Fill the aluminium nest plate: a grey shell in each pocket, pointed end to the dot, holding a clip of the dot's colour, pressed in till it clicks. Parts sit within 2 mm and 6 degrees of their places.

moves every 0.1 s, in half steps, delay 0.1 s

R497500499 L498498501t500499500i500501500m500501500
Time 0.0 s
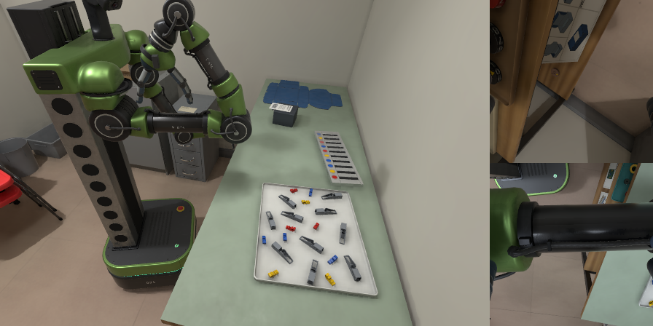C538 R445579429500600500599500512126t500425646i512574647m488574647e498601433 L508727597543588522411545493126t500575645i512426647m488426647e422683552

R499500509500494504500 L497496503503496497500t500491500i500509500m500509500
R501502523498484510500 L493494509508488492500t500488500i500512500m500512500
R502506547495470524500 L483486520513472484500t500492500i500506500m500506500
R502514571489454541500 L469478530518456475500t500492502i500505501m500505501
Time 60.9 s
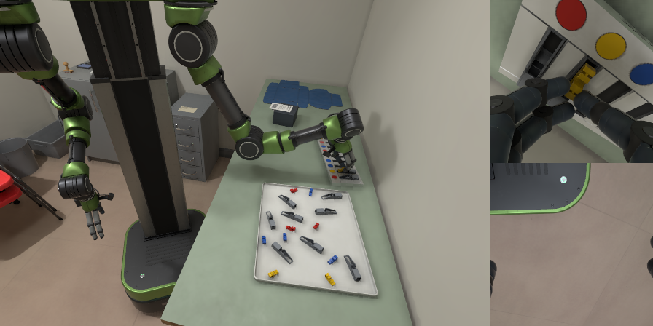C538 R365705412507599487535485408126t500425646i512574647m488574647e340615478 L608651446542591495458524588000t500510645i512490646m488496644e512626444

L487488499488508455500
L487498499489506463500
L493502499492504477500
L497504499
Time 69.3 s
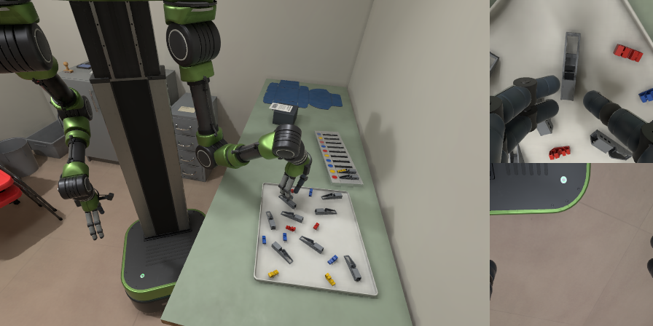C538 R365705412507599487535485408126t500425646i512574647m488574647e340615478 L548649403498600497579503561020t500519646i512482647m488482647e478637441

hold
hold
hold
hold
hold
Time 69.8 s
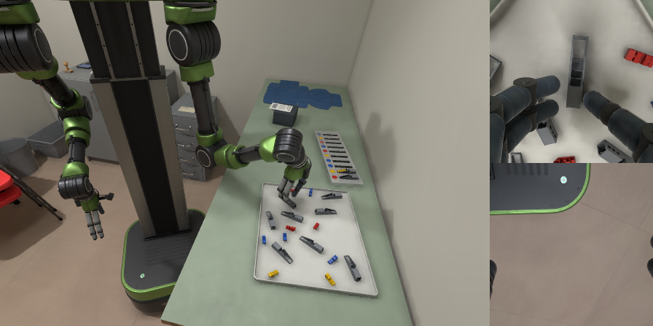C538 R365705412507599487535485408126t500425646i512574647m488574647e340615478 L547651402496600496579506561020t500519646i512482647m488482647e478637441

hold
L501500502
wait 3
L500506500
L500514500502498499500
L500522500
L500526500
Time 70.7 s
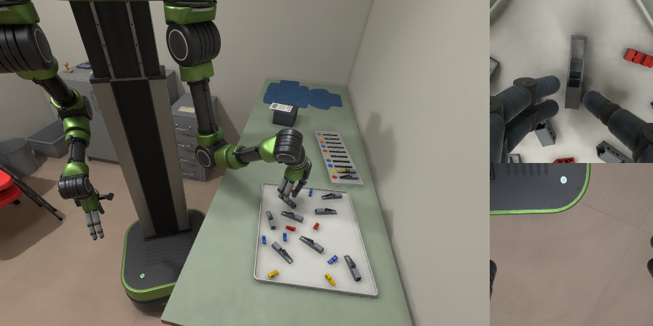C538 R365705412507599487535485408126t500425646i512574647m488574647e340615478 L547652402496600496579506561020t500519646i512482647m488482647e477637442

L500526500
L500522500
L499514503
hold
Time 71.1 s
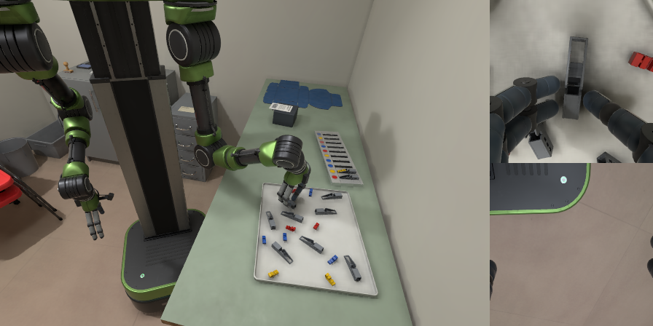C538 R365705412507599487535485408126t500425646i512574647m488574647e340615478 L547656402496600497579505561020t500519646i512482647m488482647e476637443

hold
L500500500
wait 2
Lt500494500i500505500m500505500
hold
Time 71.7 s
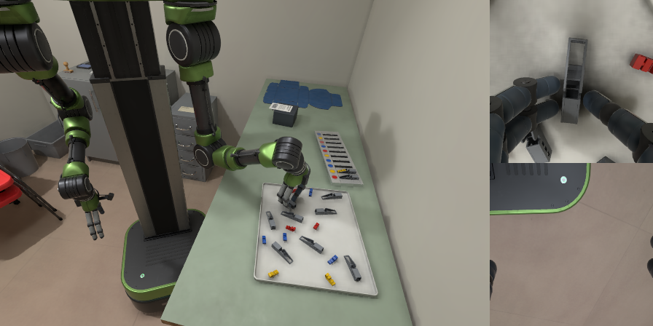C538 R365705412507599487535485408126t500425646i512574647m488574647e340615478 L548657403496600497579505561020t500519646i512482647m488482647e476637443

Li500505500m500505500
Lt500499500m500502500
L498488501t500496498i500503499m500503499
L498470501t500493497i500505498m500505498
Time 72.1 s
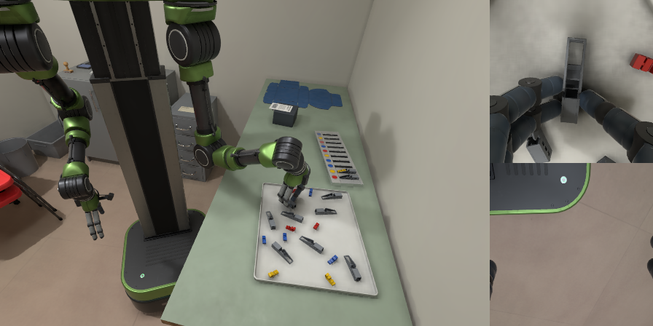C538 R365705412507599487535485408126t500425646i512574647m488574647e340615478 L548657403496600497579505561013t500515646i512485647m488485647e476637443

L511446517498496494500t500490496i500507497m500507497
L532424545496490486500
L558418580497478482500
L578426606497468482500
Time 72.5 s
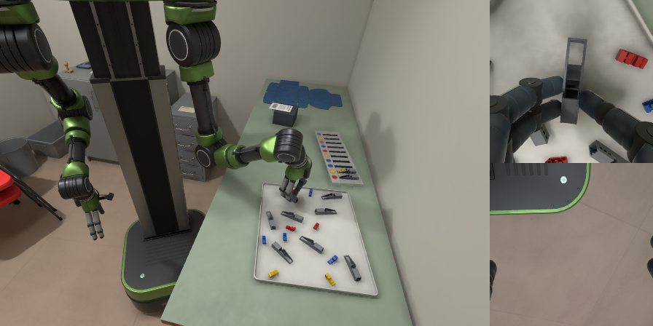C538 R365705412507599487535485408126t500425646i512574647m488574647e340615478 L549650405499600496578503563011t500514645i512486647m488486647e477637442

L589444623499460487500
L595458631501454491500
L596470629500454496500
L588480621498458496500
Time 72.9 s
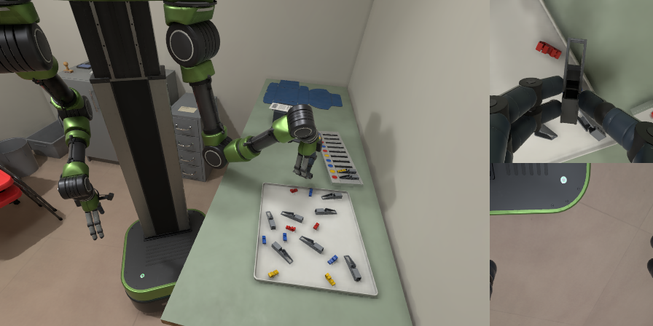C538 R365705412507599487535485408126t500425646i512574647m488574647e340615478 L564639424508600495563499578011t500514645i512486647m488486647e485635442

L573488600499466498500
L553492573500474500500
L532496545500484500500
hold
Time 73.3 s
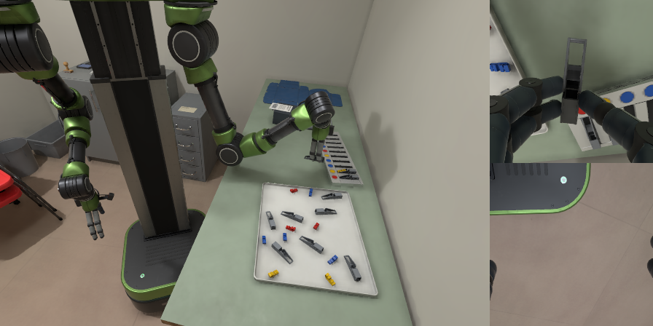C538 R365705412507599487535485408126t500425646i512574647m488574647e340615478 L577637442510599496545499589011t500514645i512486647m488486646e496633444

L504498509
hold
hold
hold
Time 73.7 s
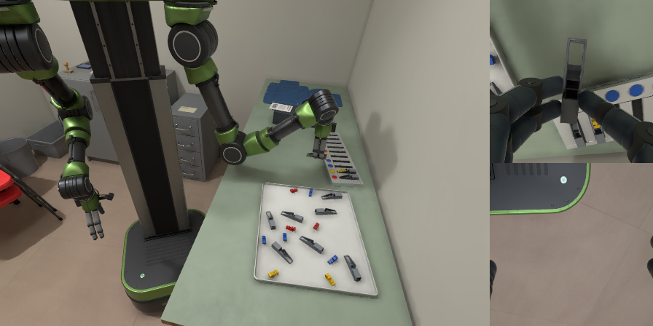C538 R365705412507599487535485408126t500425646i512574647m488574647e340615478 L579637445510599496542499591011t500514645i512486647m488486646e498632444

B499500500
B492504499
B479510497
B466517496
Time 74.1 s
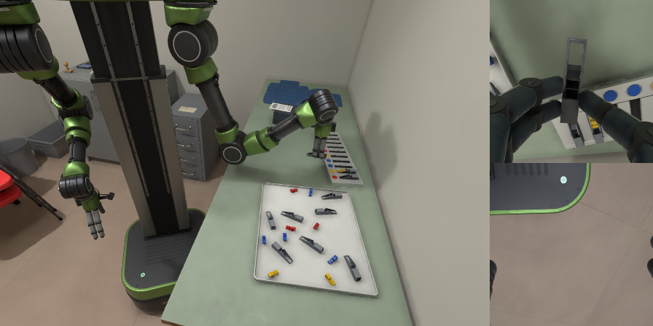C538 R365706414507599487535486408126t500425646i512574647m488574647e340615479 L579636446510599497542499591011t500514645i512486647m488486646e498632445

B456522495
L502500510 B452524494
B454523494
B462519496
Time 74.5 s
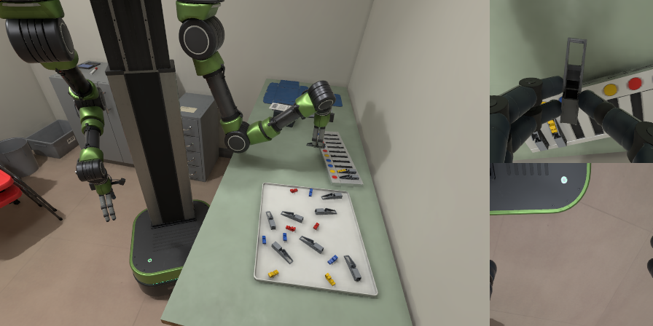C538 R368705436507599486534485407126t500425646i512574647m488574647e344615499 L583637466510599496543500590011t500514645i512486647m488486646e501632463

B474513497
B488506498
hold
hold
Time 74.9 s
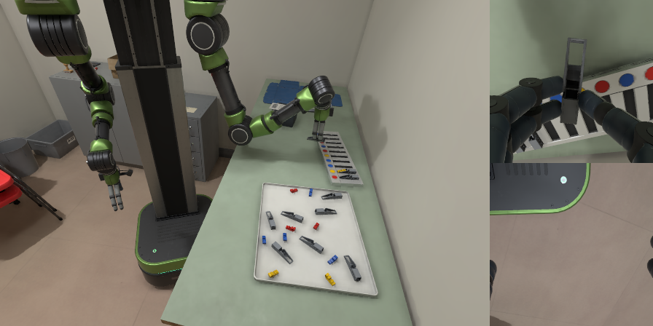C538 R370705447507599486533485407126t500425646i512574647m488574647e347615513 L585637474510599495544500590011t500514645i512486647m488486646e504632475

hold
hold
hold
hold
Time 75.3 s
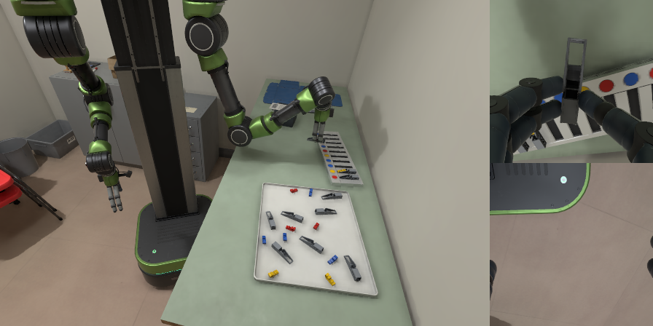C538 R370705446507599487533485407126t500425646i512574647m488574647e347615513 L585637473510599496544499590011t500514645i512486647m488486646e504632475

hold
hold
L510498513500496500500
L522500532500490500500
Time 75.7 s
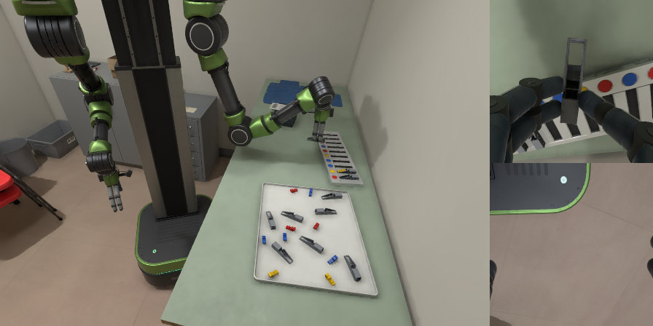C538 R370705446507599487533485407126t500425646i512574647m488574647e347615513 L585637474510599496544499590011t500514645i512486647m488486646e504632475

L546502563498480501500
L568506589497472503500
L585508607497468503500
L590514616497466503500
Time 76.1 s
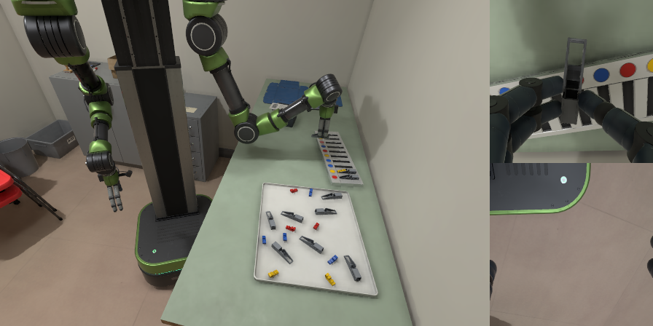C538 R370705446507599487533485407126t500425646i512574647m488574647e347615513 L594637484509600496533501594011t500514645i512486647m488486646e510630477

L590522620496466502500
L589530619496468502500
L580538607496472502500
L569546590497478499500
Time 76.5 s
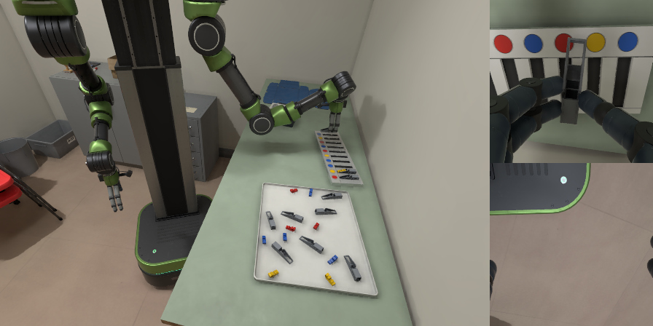C538 R370705446507599487533485407126t500425646i512574647m488574647e347615513 L610642504507600495515504599011t500514645i512486647m488486646e523623484

L546546563499484498500
L527540538
L511524515
hold
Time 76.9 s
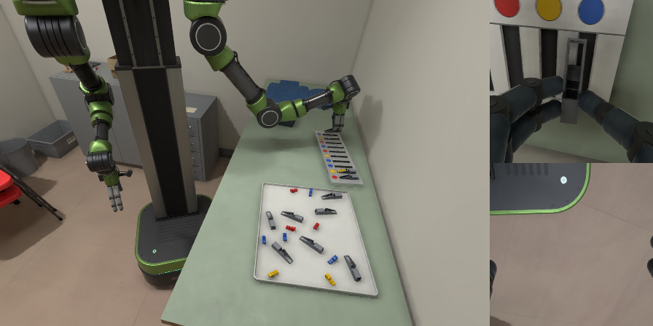C538 R370705446507599487533485407126t500425646i512574647m488574647e347615513 L617649515508600495506505600011t500514645i512486647m488486646e530618489

L500502500
hold
hold
hold
L498500505497500499500
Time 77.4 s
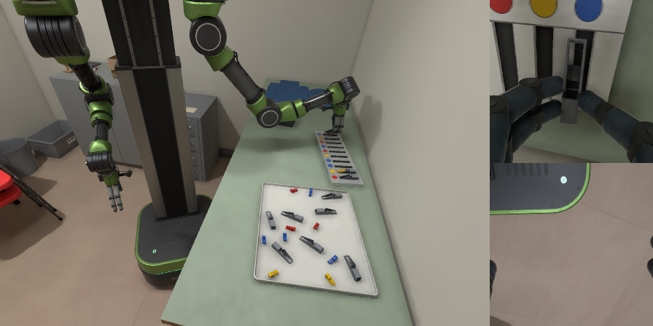C538 R370705446507599487533485407126t500425646i512574647m488574647e347615513 L618650515508600495506505600011t500514645i512486647m488486646e530618490

L498504512
L498508512497500499500
L499512507
L499514503
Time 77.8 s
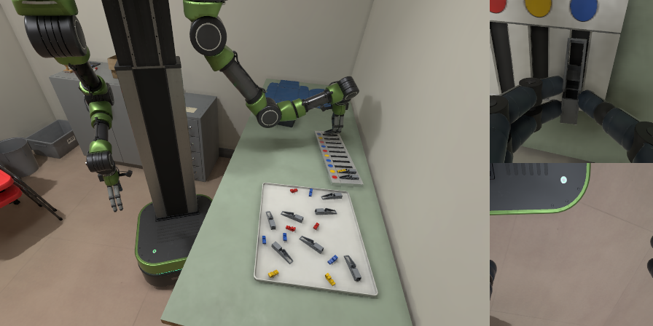C538 R370705446507599487533485407126t500425646i512574647m488574647e347615513 L618651517509599494506506600011t500514645i512486647m488486646e530618490

L498514501
L496512500
L494510501501500502500
L494506501500500504500
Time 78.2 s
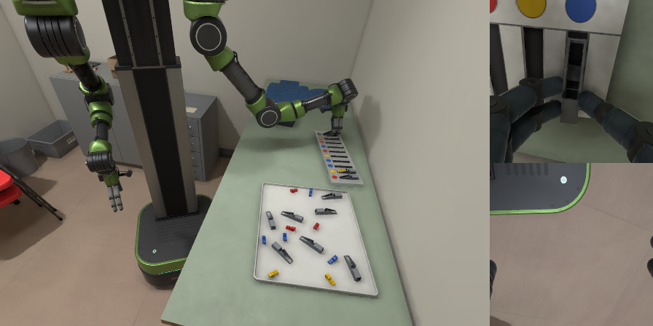C538 R370705446507599487533485407126t500425646i512574647m488574647e347615513 L618654517509599493506506600011t500514645i512486647m488486646e529619490

L494504501501500506500
L497502499499500509500
L499502498499500509500
L499500498501500506500
